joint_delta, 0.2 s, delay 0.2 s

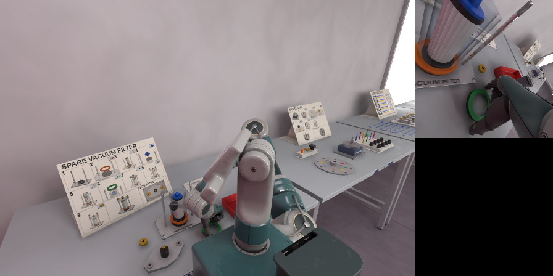R joints 123 20 -118 135 93 -95 148, 352 -82 16, -13 -12 -98, 71 -71 -1, 62, tips 15 -6 125, 15 99 126, 7 43 74, -10 40 66, -22 39 60. Torso joints 565. Base. Camera -204 253 657, 80 -47 -37, -51 -86 -2

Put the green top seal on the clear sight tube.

R499500498500497501501493t500506500i500495500m500500500r500500499l500500500 B500500500
